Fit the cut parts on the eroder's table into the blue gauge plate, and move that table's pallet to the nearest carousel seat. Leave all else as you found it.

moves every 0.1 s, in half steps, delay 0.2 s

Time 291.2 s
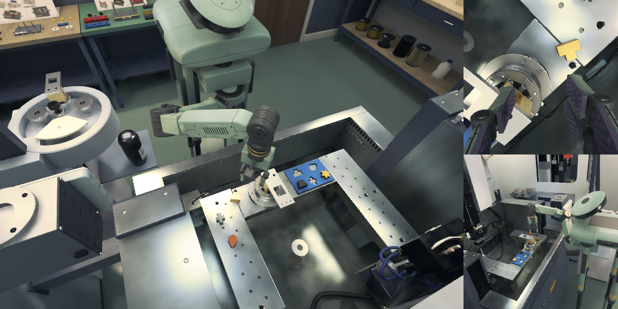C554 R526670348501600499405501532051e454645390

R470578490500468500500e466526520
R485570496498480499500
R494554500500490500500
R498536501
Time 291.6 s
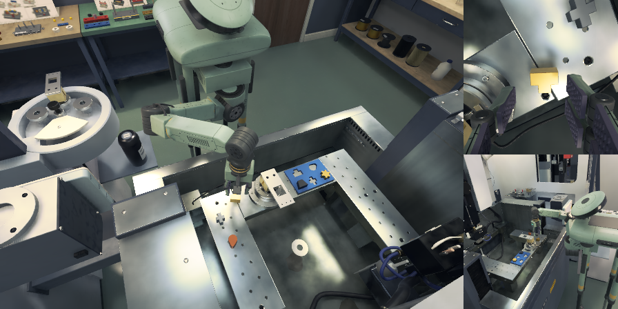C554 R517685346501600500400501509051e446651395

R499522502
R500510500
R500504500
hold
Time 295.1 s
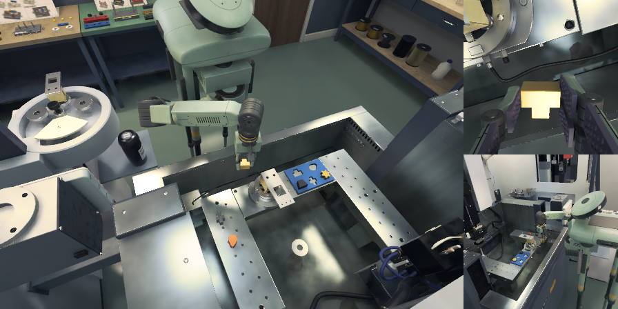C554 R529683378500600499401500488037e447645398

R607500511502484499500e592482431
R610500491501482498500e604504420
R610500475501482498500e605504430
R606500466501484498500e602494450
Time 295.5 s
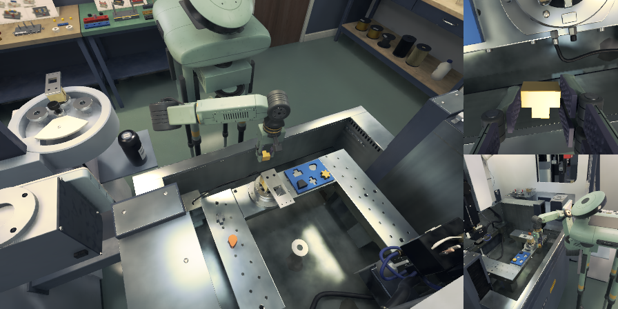C554 R551683384499600500403499475037e466641383

R596502463499486498500e595514452
R583510466497488497500e585534452
R556528475499492498500e554532467
R533540486498494499500e530524481
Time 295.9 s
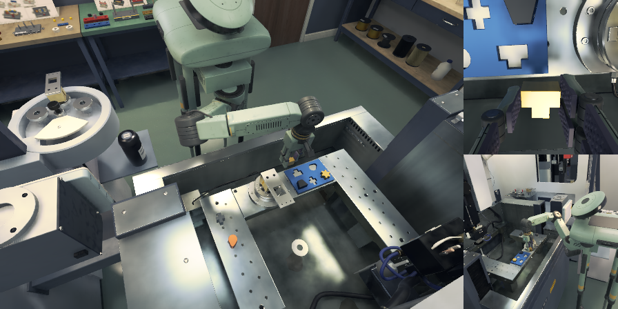C554 R573683377500600500407500464037e487644372

R514534493e509518490
R505524497e499510496
R502510499
hold
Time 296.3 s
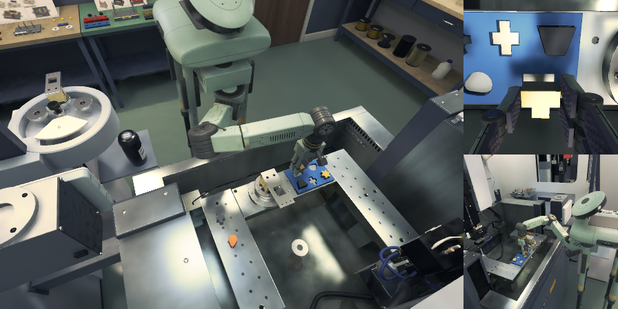C554 R579690375500600499408500461037e491647370

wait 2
R500500500
R502502499
R502506499
R502508501
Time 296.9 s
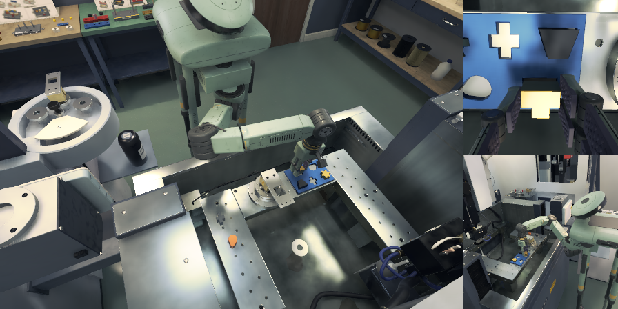C554 R579691374500600499408500461037e491648370

R502510501
R500510500
R500510500
R500510500
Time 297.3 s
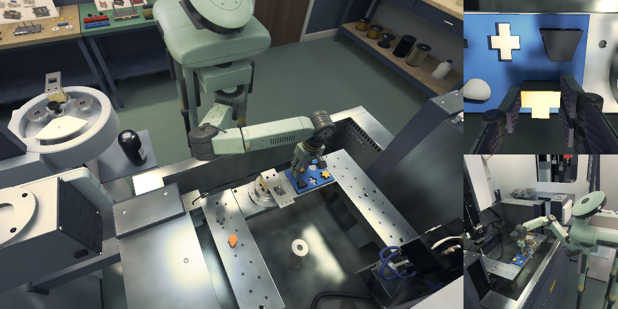C554 R580693374500600499408500461037e491649369

R500510500
hold
hold
R500504500500502500514
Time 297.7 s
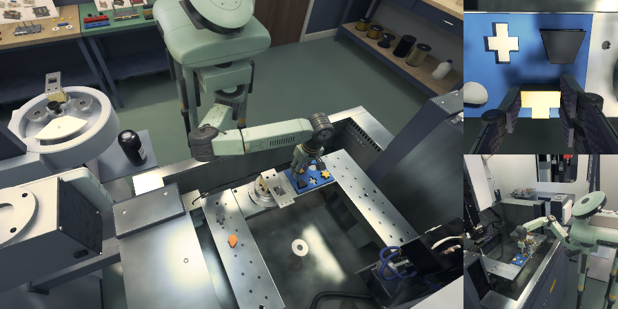C554 R580695374500600500408500461037e491649369

R500502500500502500507
hold
hold
hold
hold
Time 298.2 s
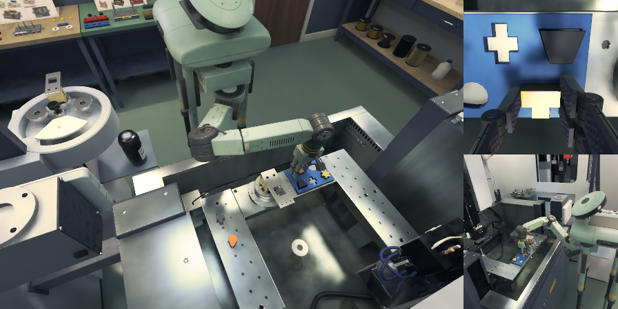C554 R580695374500600500408500462037e491649369

hold
hold
hold
R501482502
R500460500
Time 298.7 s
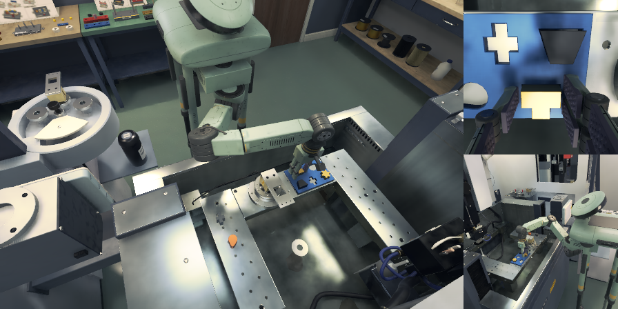C554 R580695374500600500408500462045e491649369

R491432494500500500503
R477414486500500500503
R459410477500502500503
R442420468502504501495
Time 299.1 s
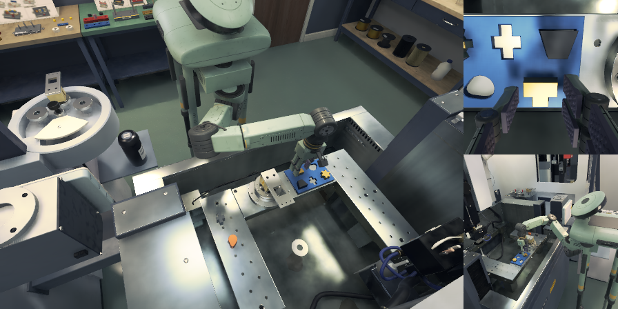C554 R578684373500600500408500462046e490644372

R426438458502504501500
R414458449500504500500e444508516
R407478443499504502500
R408492441499504502500
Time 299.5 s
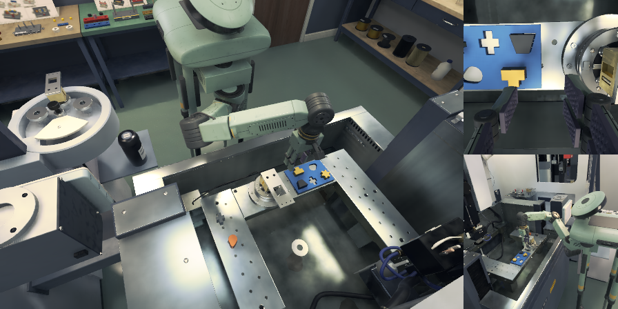C554 R565669366501600500407501464043e479642376

R405498438499504502500e437506529
R404498440499504502500e438496538
R404498442499504502500e446500533
R407502445500504500500e452498535
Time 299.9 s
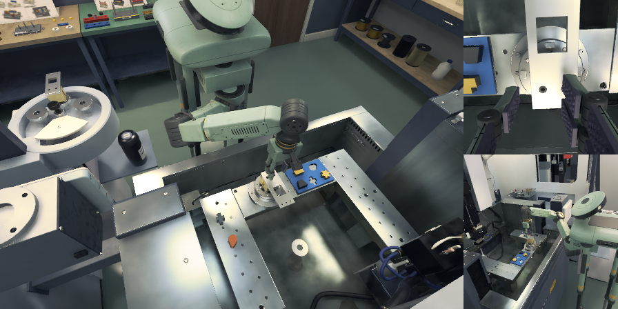C554 R545667353500600500406500467043e466644382

R409516443500504500500e453496537
R409530443499504502500
R417546447499504502500
R420560450e461526521
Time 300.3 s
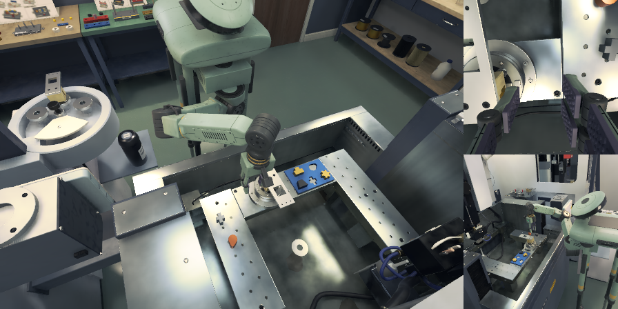C554 R525668341501600500405501469043e456645388

R429564457498504499500e466512526
R436562461498504501500e470518521
R456556472
R476550481
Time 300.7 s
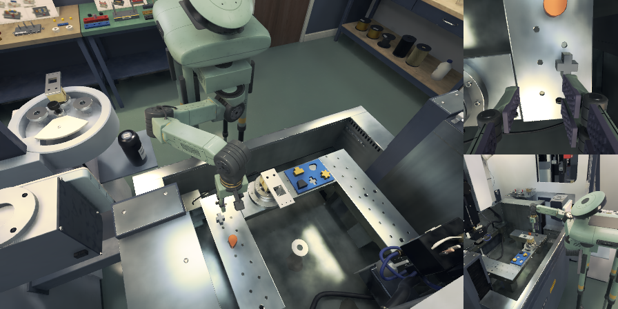C554 R508681330500600500404501472043e448650393

R490536491
R499522498
R500510500
R499502502500502500500
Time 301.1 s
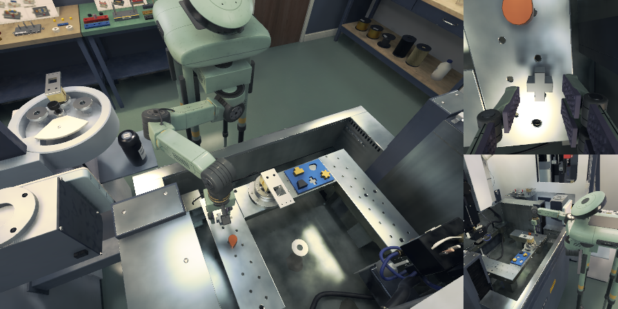C554 R503691327500600500404500472043e446654393

hold
R500500500
R501502498
R502510499500498500500
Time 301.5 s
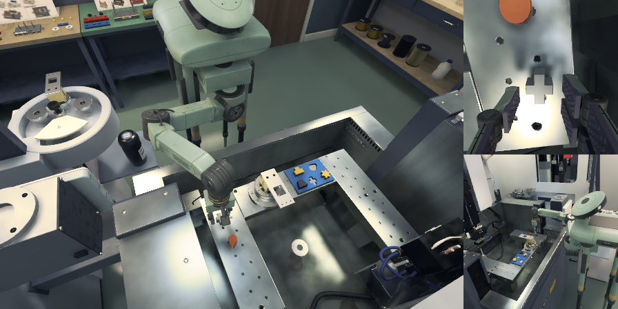C554 R503691327500600500404500473043e446654393

R502516501
R502520501
R502520501
R500516500
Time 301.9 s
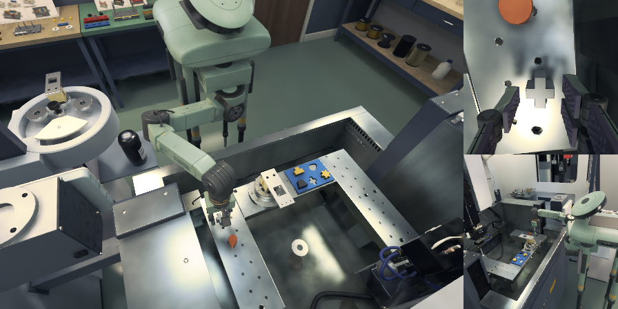C554 R503694327500600500404500472043e446656393

R499510502
hold
hold
R498500499500500500477
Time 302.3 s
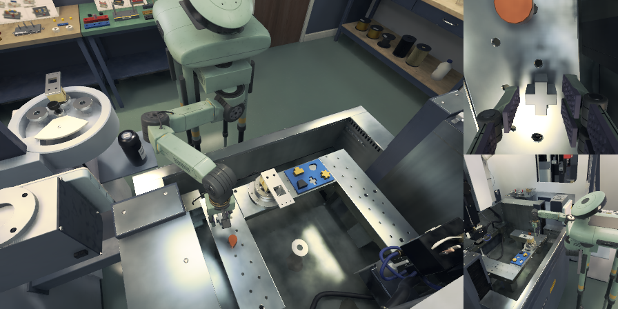C554 R503697327500600500404500472043e445657393

hold
R500500500
hold
hold
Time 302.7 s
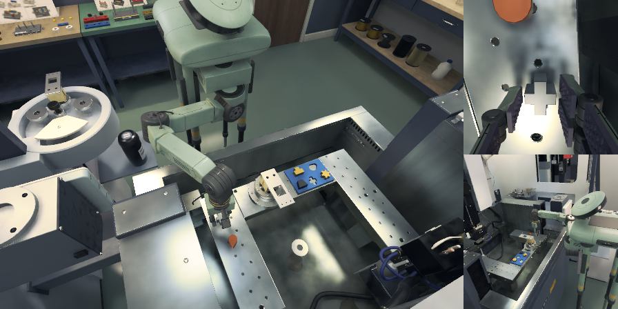C554 R503697327500600500404500472030e445657393

hold
hold
hold
R500484500
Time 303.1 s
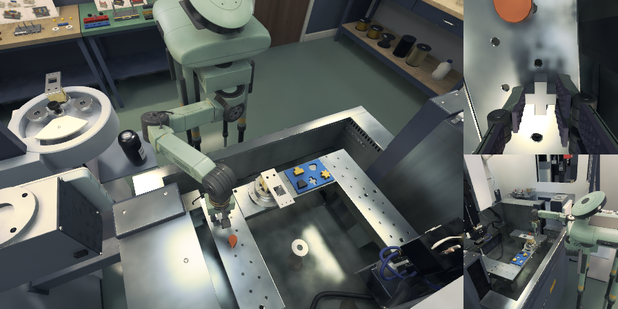C554 R503697327500600500404500472029e445657393

R502464501
R509438504
R520416509
R539412518500498500500
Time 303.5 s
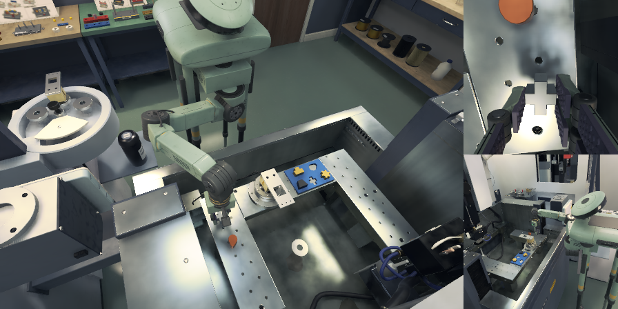C554 R504690327500600500404500472029e447653393

R557422525
R569430530500496500500
R576432534
R582442536500496500500
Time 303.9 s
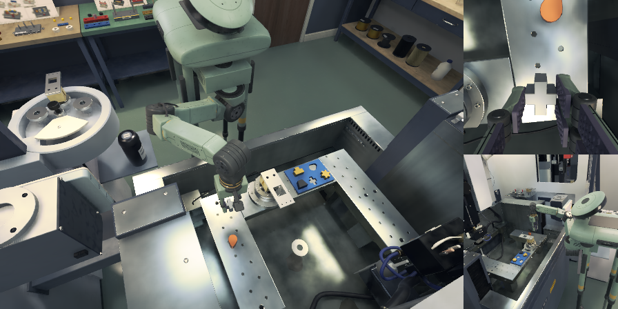C554 R515672332500600500404500471029e454643391

R586458535
R594476537500498500500
R595490539500496500500
R595496539
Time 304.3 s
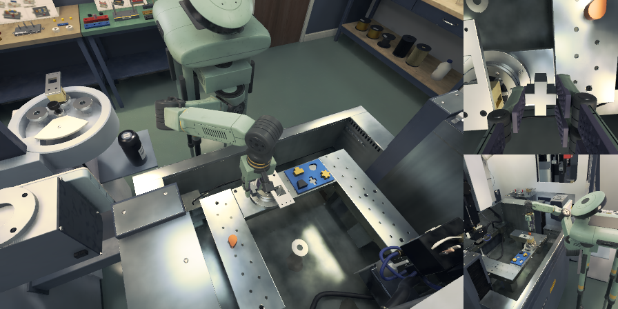C554 R534663340500600500405499469029e465636388

R595496539501498498500e554490475
R599500540501498498500e560510462
R595504539501496498500e563512463
R597510542
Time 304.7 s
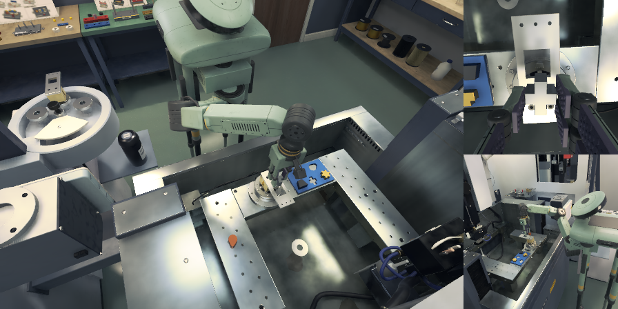C554 R554662349500600500406499467029e477634382

R592516543500496500500
R583530538e560524466
R578544535501498498500e555538463
R574560532501496498500
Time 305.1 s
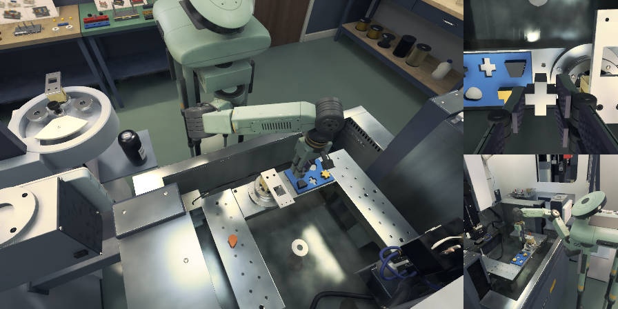C554 R574666358499600500407499464029e492635376

R569566530
R557566525
R543562517501498498500
R527554509
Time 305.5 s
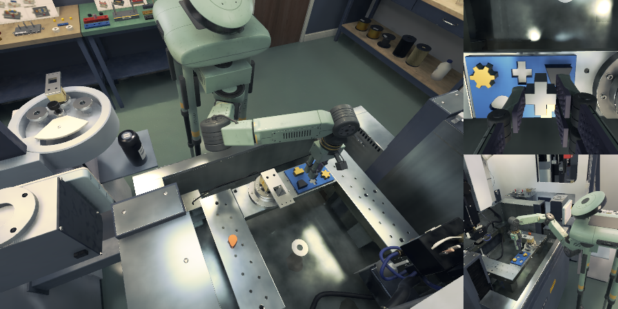C554 R589680365499600500407499463029e502641371

R514544504
R504530501
R500518500
R498508499
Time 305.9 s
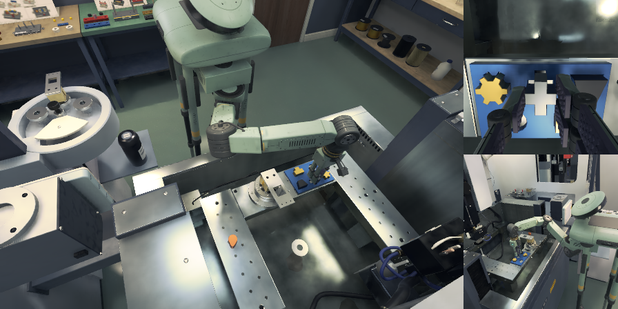C554 R593690366500600500408500462029e504645369

hold
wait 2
R499498502
R498498506
R498500506500498500500
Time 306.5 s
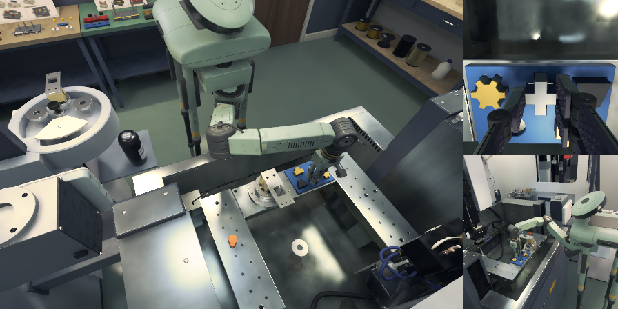C554 R593691366500600500408500462029e504645369

R499504504
R500508500
R500510500
R500510500
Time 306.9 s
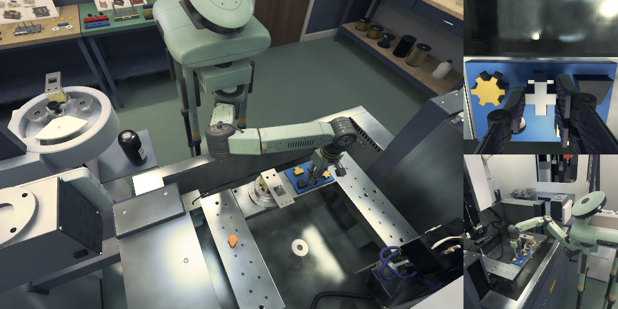C554 R593692367500600500408500461029e504645369

R498510499
R498510499
R499510502
R499508502
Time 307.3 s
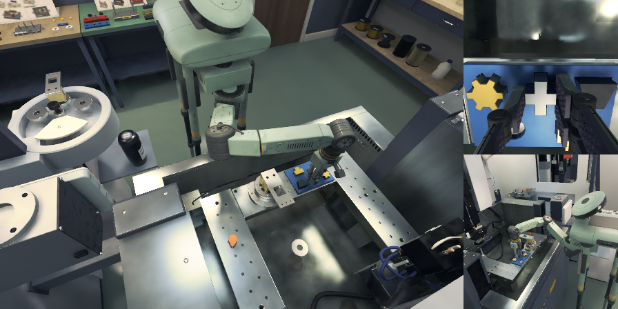C554 R593694367500600500408500461029e503646368

hold
hold
R500498500
hold
hold
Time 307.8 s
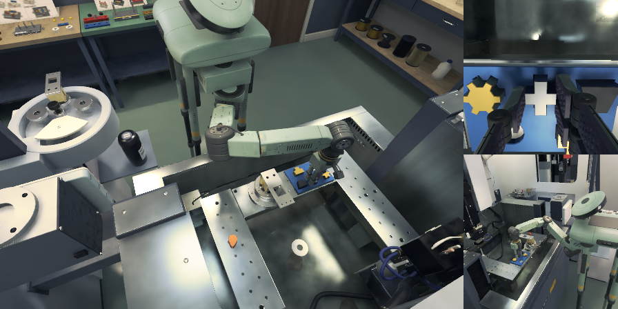C554 R593695367500600500408500461029e503647368

hold
R500500500500500500514
R499500502500500500507
hold
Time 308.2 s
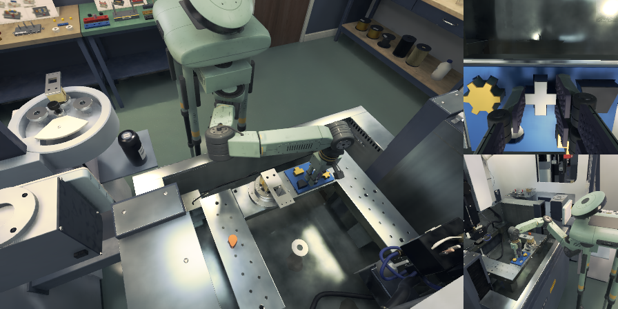C554 R593695367500600500408500461031e503647368

hold
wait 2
R502484501
R500464500500500500506
R489438493500502500500
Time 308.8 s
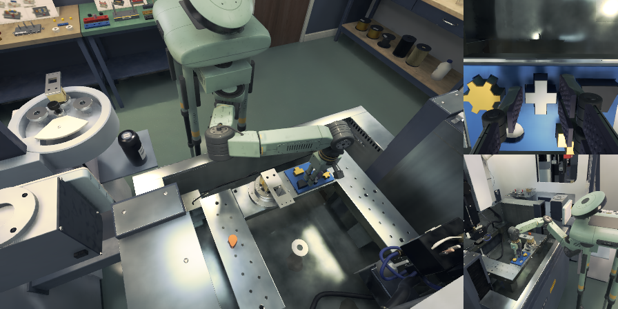C554 R593695367500600500408500461036e503646368

R475420483500506500500
R457416468500510500500
R441426456500512500500
R433440449500512500500
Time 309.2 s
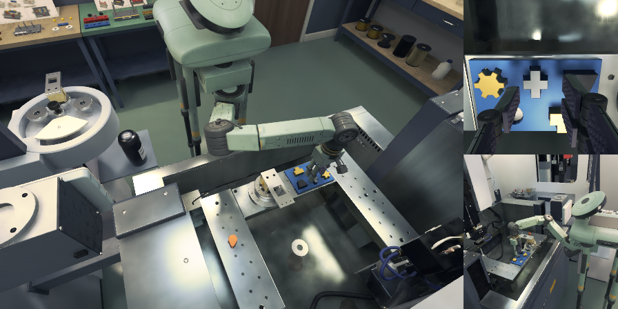C554 R589681364501600500407501464042e500640372

R427450446499512502500
R418462441499514502500
R414476440500514500500
R411490437500512500500
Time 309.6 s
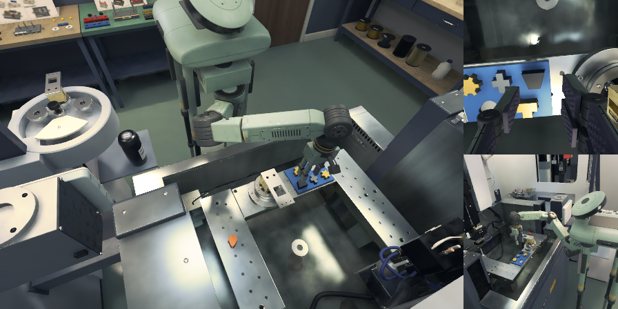C554 R574668353501600500404500473043e490637375

R411498437499512502500
R413502438499514502500
R411504437499514502500
R415506438499512502500e466518505
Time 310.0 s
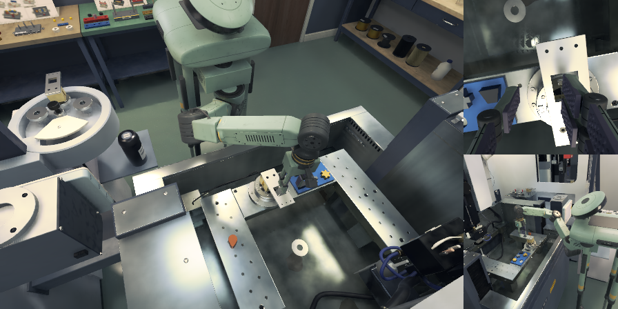C554 R555666340501600500402501482042e479639378

R417508439500512500500
R419520439500512500500
R420532442499514502500
R427546446499514502500
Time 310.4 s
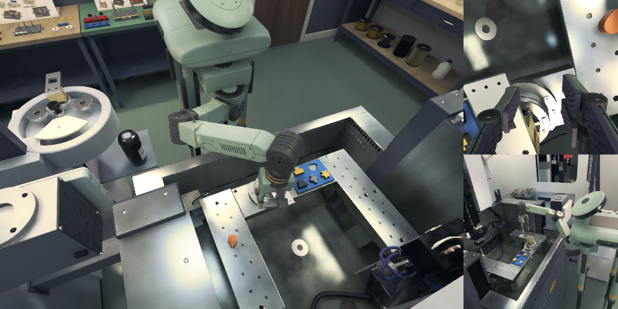C554 R536667326501600500400501492043e471643379

R431556449499514502500
R439560455498512499500
R446560461498510499500
R464556472
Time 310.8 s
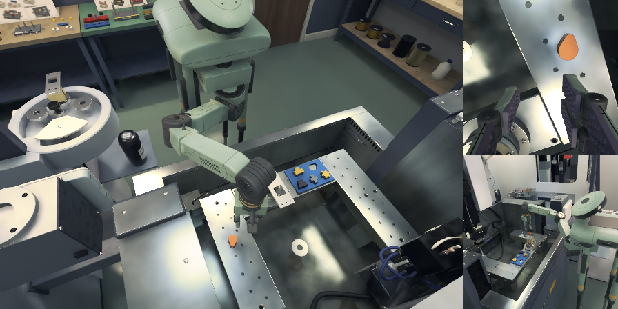C554 R521678314500600501400500502043e465649379

R479550484499504502500
R493534494
R499520498
R501508498
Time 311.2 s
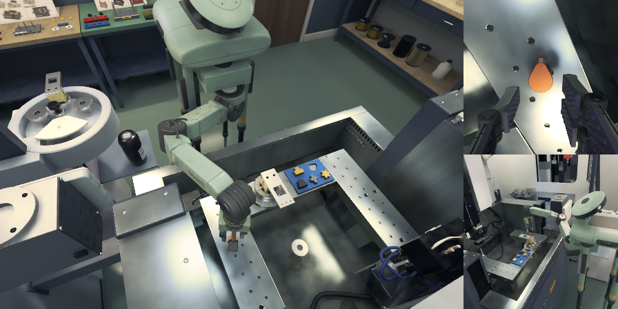C554 R514689309500600500400500507043e462654379

R500502500
hold
R500500500
R500502500
R502508499
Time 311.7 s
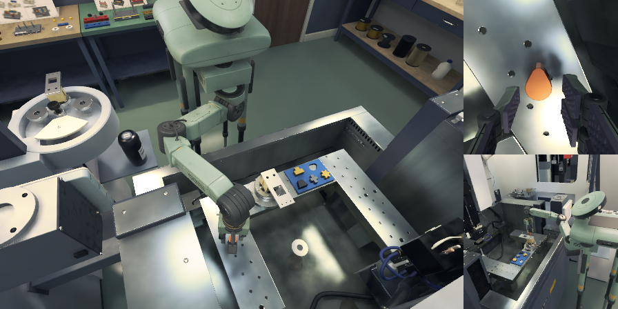C554 R514691309500600500400500507043e462655379

R502516499500498500500
R502522499
R502520499
R502516501
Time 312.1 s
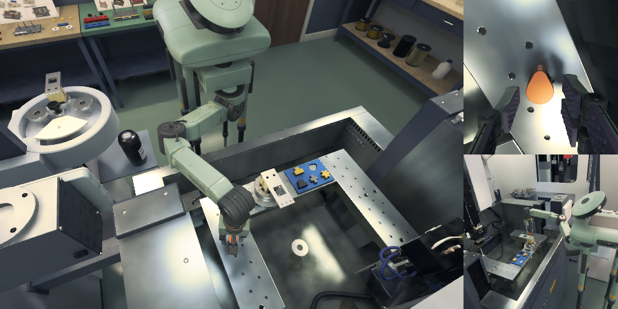C554 R514694309500600500400500506042e462656379

R500510500
hold
R500502500
R500500500500500500477
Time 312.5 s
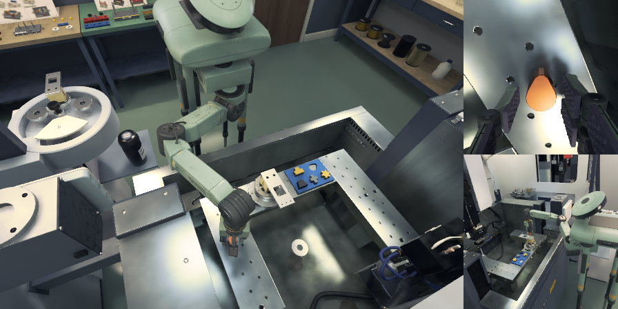C554 R514696309500600500400500506043e461657379

R500500500
hold
hold
hold
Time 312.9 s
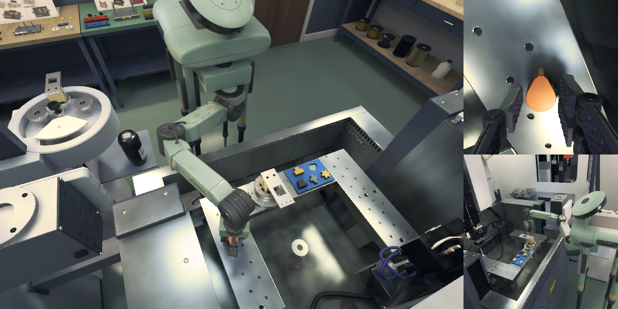C554 R514696309500600500400500506029e461657379

hold
hold
hold
R500482500
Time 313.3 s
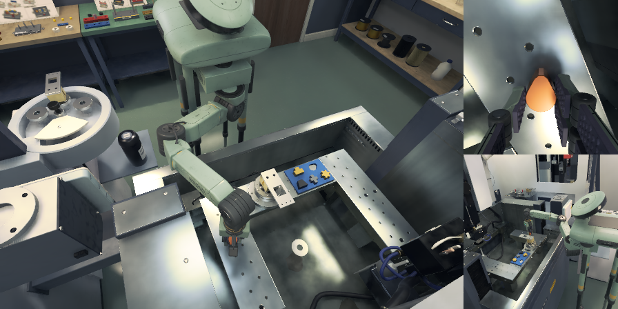C554 R514696309500600500400500506029e461657379

R502460501500498500500
R509428506500492500500
R519408515500482500500
R536406528498466499500
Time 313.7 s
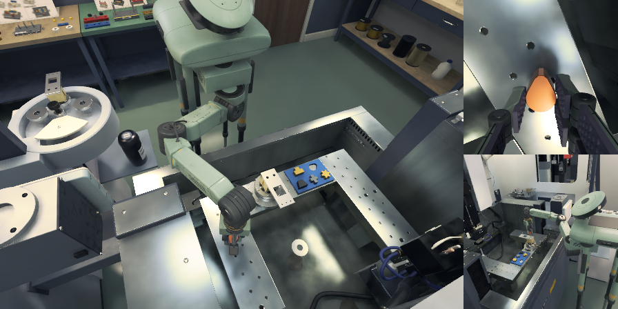C554 R515689309500600500400500503028e463653379

R553418543500450500500
R563428552500442500500
R567434559500438500500
R573450569500436500500
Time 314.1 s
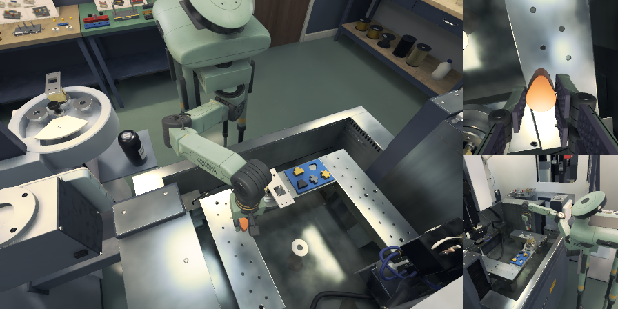C554 R525670318500600500405500470028e469645379

R576468572502436501500
R579484570502438501500
R583496571502438501500
R581502571502440501500
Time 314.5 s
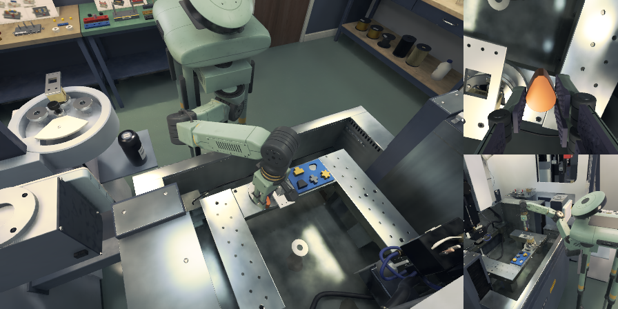C554 R542662333500600499430499429028e475642378

R582500573501438498500
R582498575501438498500
R582498575500438500500
R584508576502438501500
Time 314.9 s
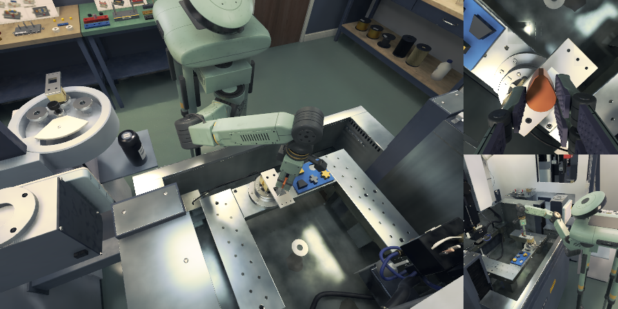C554 R559662349500600499469499405028e483642374

R580522573502438499500
R577538570501438498500e547504487
R572550564500438500500e546504489
R571554560500440500500e554520483
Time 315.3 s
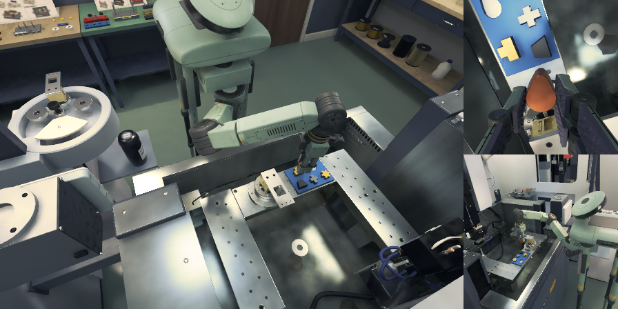C554 R577667365500600500516500401028e495643371

R572560558502440499500e559534478
R563558554502446499500
R550554546501456498500
R531550531501472498500
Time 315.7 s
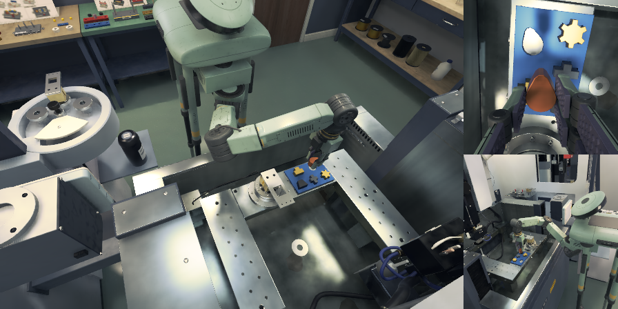C554 R591680377499600500556500417028e507649367

R515548514500486500500
R505534505
R501522502
hold
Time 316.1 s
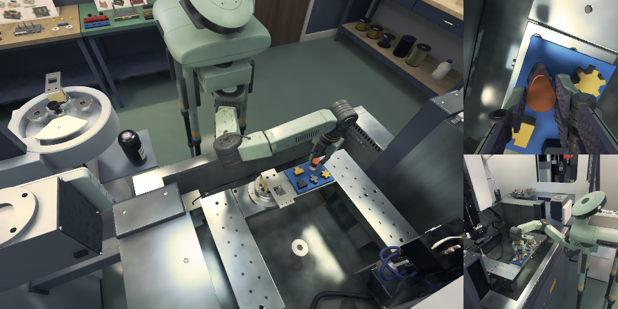C554 R596690382499600500568500426028e511654365

R498502499
hold
hold
hold
